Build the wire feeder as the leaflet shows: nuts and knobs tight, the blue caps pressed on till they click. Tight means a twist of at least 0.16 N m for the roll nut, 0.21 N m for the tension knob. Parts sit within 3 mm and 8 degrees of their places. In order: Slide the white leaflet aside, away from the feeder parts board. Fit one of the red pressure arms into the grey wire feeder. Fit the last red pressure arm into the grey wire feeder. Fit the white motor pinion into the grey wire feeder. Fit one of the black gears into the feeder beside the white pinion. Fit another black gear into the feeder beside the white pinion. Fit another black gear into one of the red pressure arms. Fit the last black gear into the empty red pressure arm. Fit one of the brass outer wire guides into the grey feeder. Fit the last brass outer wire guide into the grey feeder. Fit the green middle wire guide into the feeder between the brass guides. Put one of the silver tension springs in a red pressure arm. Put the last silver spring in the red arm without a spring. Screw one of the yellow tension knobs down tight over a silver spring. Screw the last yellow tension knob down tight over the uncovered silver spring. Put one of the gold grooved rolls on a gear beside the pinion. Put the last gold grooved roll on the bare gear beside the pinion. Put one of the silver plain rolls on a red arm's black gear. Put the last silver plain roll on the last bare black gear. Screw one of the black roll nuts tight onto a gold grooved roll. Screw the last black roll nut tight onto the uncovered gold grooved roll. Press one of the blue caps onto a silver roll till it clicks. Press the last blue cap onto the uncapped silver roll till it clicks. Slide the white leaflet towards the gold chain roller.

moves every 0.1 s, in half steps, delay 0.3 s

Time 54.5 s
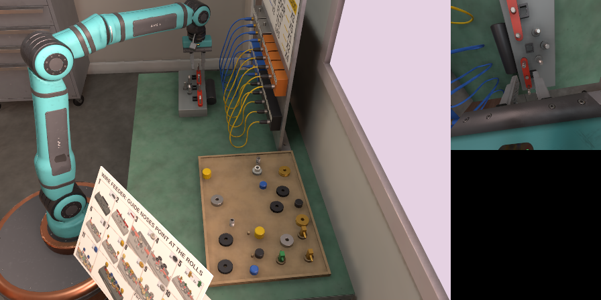C546 R477726590500600500401500486031

R495504369498474500500
R496504367498474499500
R500504367498474499500
R503504366498474499500
R508504368498474499500
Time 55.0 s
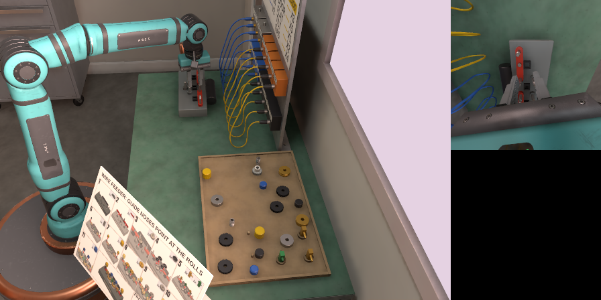C546 R476727561500600501406500467031

R513502368498476499500
R518504369498476499500
R525502371498474499500
R532504371497474501500
R541504375497474500500
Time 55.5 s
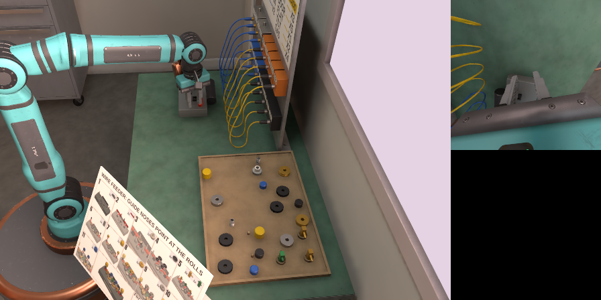C546 R477728532500600501414501449031

R552504379497474500500
R561504385498474499500
R572504390499474499500
R582504399497474500500
R593504406497474500500
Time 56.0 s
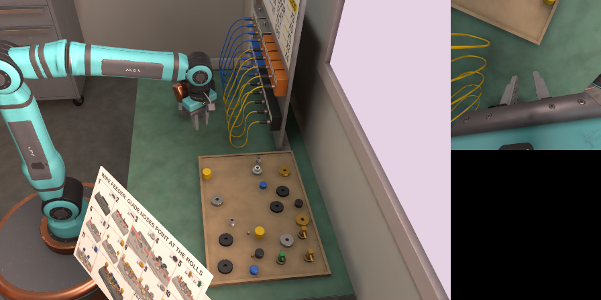C546 R485729504500600501426501433031

R602504419497476500500
R610506429499476498500
R615508444499476498500
R617514458499480498500
R607520475497484499500
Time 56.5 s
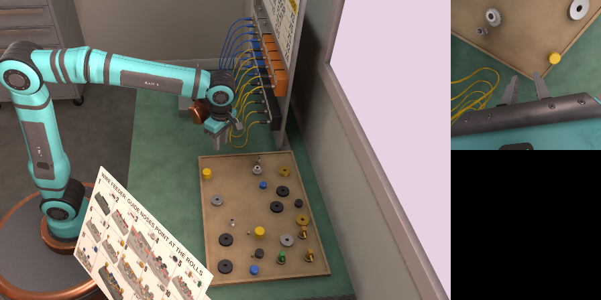C546 R503730483500600501440500420031

R591526488
R565528498
R538528502
R515522503
hold
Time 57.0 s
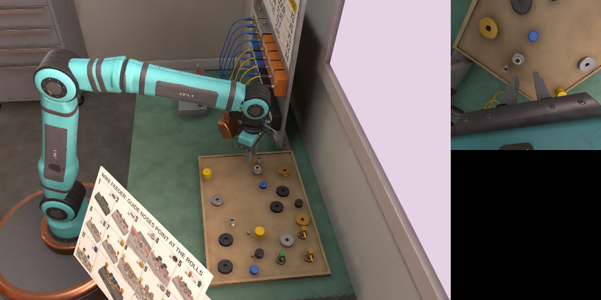C546 R528734474500600500452500412031

R499502503502498499500
hold
R498498501
hold
R498506501
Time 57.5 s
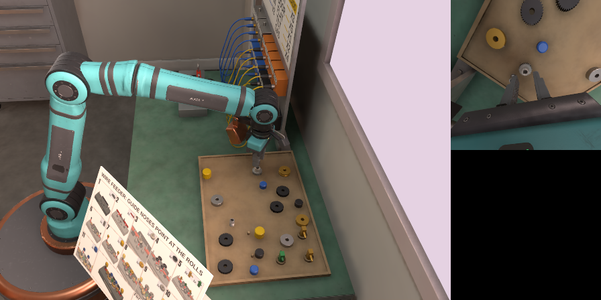C546 R533739474500600500453500412031

R496520502
R496534502
R496540502
R498536501
R498528501
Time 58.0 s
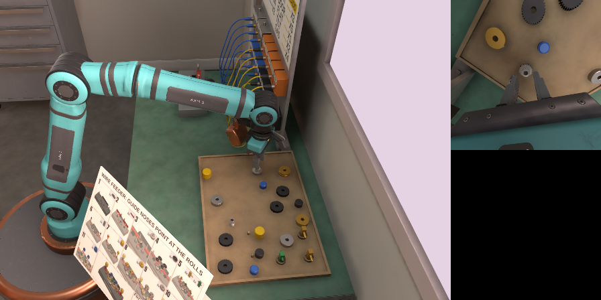C546 R533741474500600500453500412031

R498516501
R498506501
hold
hold
R496498502500500500470
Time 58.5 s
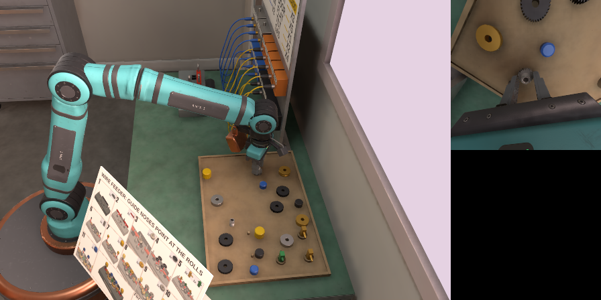C546 R533748474500600500453500412031

hold
hold
hold
hold
hold
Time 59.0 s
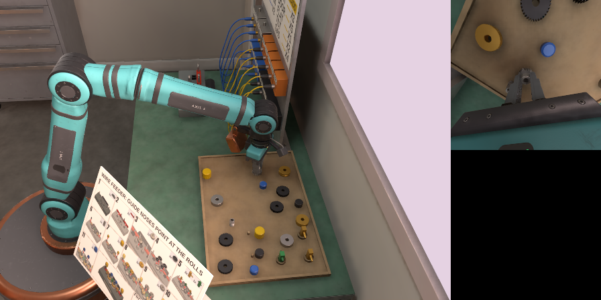C546 R533748474500600500453500412018

hold
hold
R497496504
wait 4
R496482502
R496466500
R492456498
R483458493500502500500
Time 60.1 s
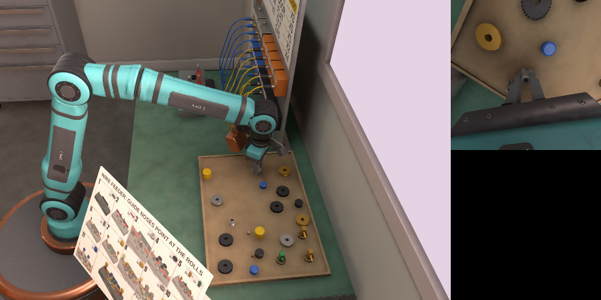C546 R533748475500600500453500412018

R460460489500504500500
R434460487500508500500
R406460499499518498500
R389464514498528501500
R385470538498536501500
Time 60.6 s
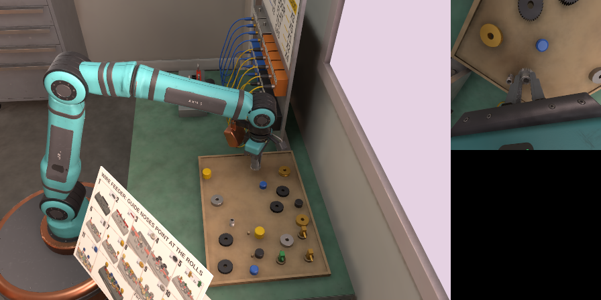C546 R530741474500600501452500412018

R387476558501540502500
R399480578500542500500
R406480590500542500500
R418480602500542500500
R428480610501542501500
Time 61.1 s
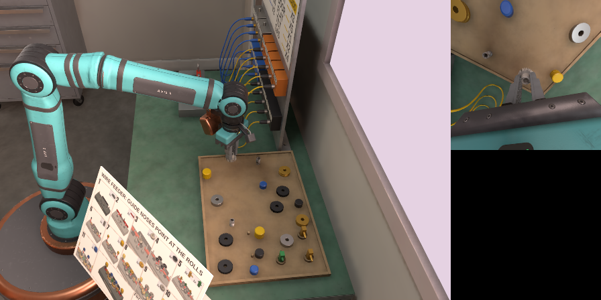C546 R508734478500600500435500424018

R438482614502542501500
R444480617502542501500
R449482621503542499500
R453480622503542499500
R457482625503542499500
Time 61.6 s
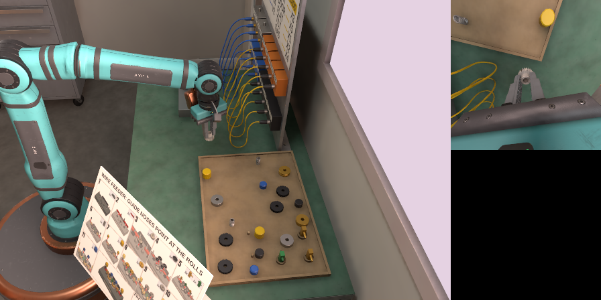C546 R490730500500600499414500449018

R462482626502542501500
R464482627502542501500
R467482626502542500500
R467482627502542500500
R468482628502542500500
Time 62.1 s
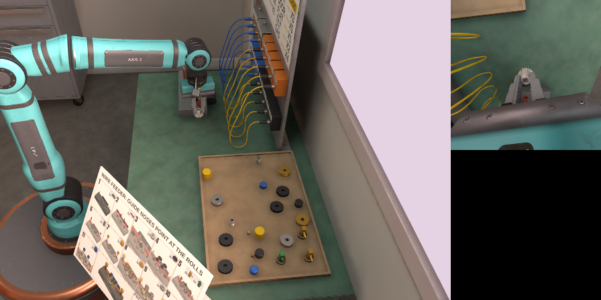C546 R480727527500600499402500479018

R466482628502542500500
R464482626502542500500
R462484623502538500500
R463492619502532500500
R465506599502522500500
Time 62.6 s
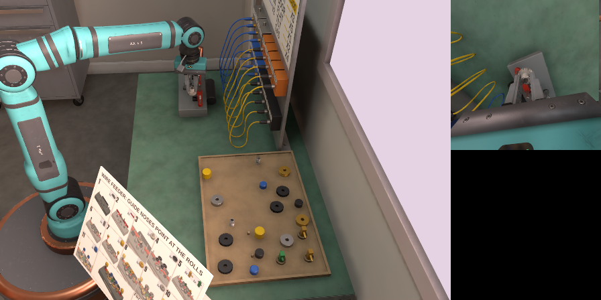C546 R473723554500600499401500511018

R470524576
R481534544
R490534520503502501500
R498522505
R499510498
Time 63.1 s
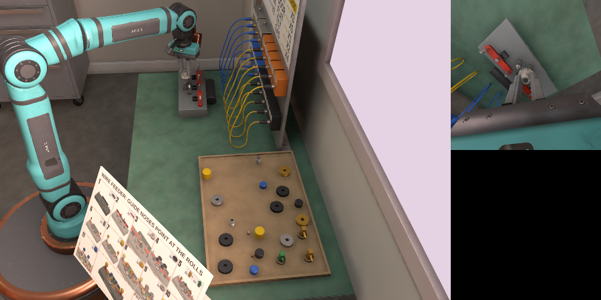C546 R465724578501600499406501533018

hold
hold
hold
hold
hold
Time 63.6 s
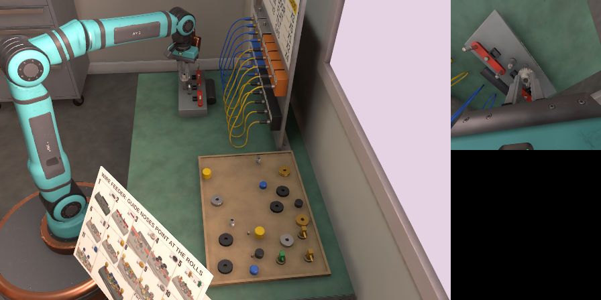C546 R464729581500600500406500534018

R499498498
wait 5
R499506496
R501514496
R501520496
R499520498
R497526499
R497530499
R499528498
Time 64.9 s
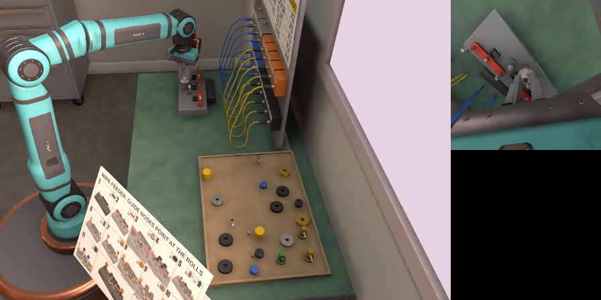C546 R464731580500600500406500534018

R499522498
R499512498
hold
hold
R497498499500500500510
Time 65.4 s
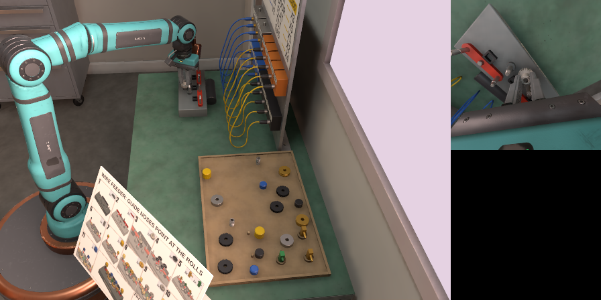C546 R464737580500600500406500534018

R497498499500500500508
hold
hold
R499494498
R499480498
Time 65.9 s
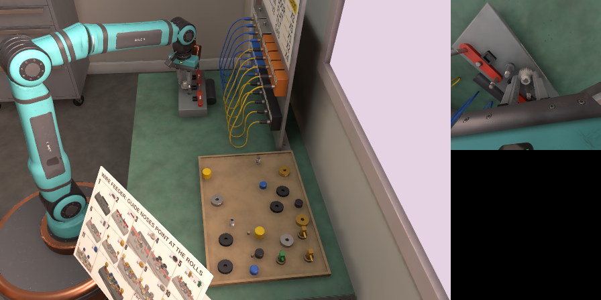C546 R464738580500600500406500534028

R501462496
R501448480
R507444459500500500527
R514454425500502500500
R521470397500504500500
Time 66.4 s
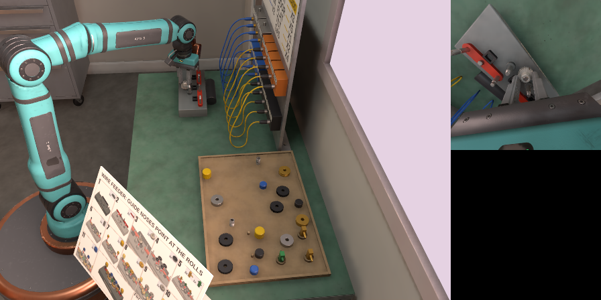C546 R464735580500600500406500534026

R524488377500506500500
R525498371499508498500
R526502370499508498500
R526504369497510499500
R526502368498510501500
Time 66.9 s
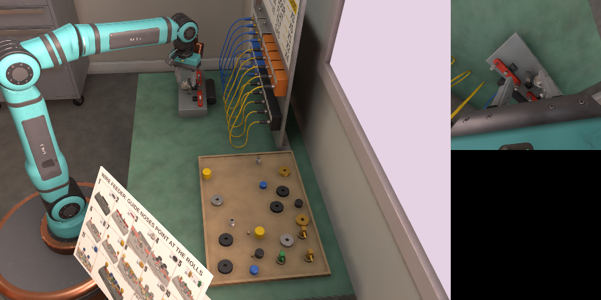C546 R468727564500600501406499535053

R527502369498510501500
R527502370499510498500
R525502369499510498500
R525504368497510499500
R526502368497510499500
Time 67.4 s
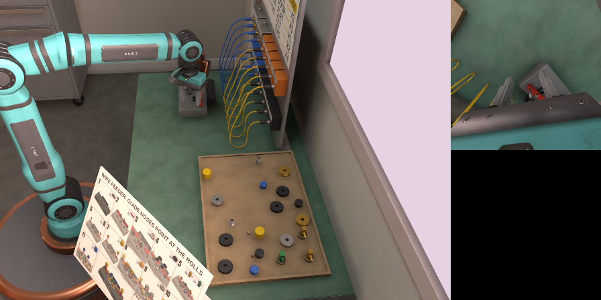C546 R474728536499600501409499542053

R527502369497510499500
R525502369497510499500
R525502369497510499500
R526504369497510499500
R527502370498510501500
